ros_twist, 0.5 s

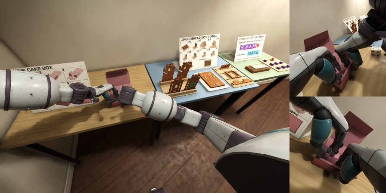R 652 -42 38, 12 -1 -99, 99 -8 12, 3, tips 22 35 153, 30 58 153, 6 61 155. L 665 26 71, 0 -32 -95, -76 62 -21, 10, tips 22 -42 153, 30 -73 155, 6 -73 154. Base. Camera 150 -24 642, 62 -20 -76, -31 -95 0

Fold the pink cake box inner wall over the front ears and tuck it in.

right_twist: {linear: {x: 0.000, y: 0.000, z: 0.000}, angular: {x: 0.00, y: 0.00, z: 0.00}}
right_gripper: {position: 0.000}
right_thumb: {thumb_x: 0.000, thumb_y: 0.000, thumb_z: 0.000}
right_index: {index_x: 0.000, index_y: 0.000, index_z: 0.000}
right_middle: {middle_x: 0.000, middle_y: 0.000, middle_z: 0.000}
left_twist: {linear: {x: -0.006, y: 0.000, z: 0.027}, angular: {x: 0.00, y: 0.00, z: 0.00}}
left_gripper: {position: 0.010}
left_thumb: {thumb_x: -0.001, thumb_y: -0.002, thumb_z: 0.000}
left_index: {index_x: 0.000, index_y: 0.000, index_z: 0.000}
left_middle: {middle_x: 0.000, middle_y: 0.000, middle_z: 0.000}
cmd_vel: {linear: {x: 0.000, y: 0.000}, angular: {z: 0.000}}
